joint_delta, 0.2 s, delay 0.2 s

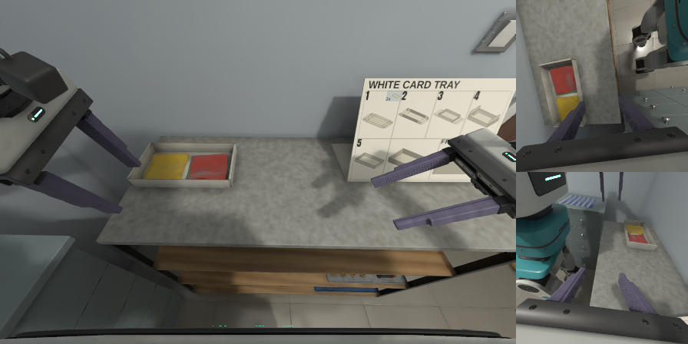R joints 107 95 -102 119 -41 74 -70, 326 -246 1070, 0 79 -61, 100 -2 -1, 80. L joints 125 67 -94 132 -69 94 -25, 340 240 1105, 18 -6 -98, -98 1 -18, 80. Torso joints 385. Base. Head 0 49. Camera 148 0 1352, 66 0 -75, 0 -100 0

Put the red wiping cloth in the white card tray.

done
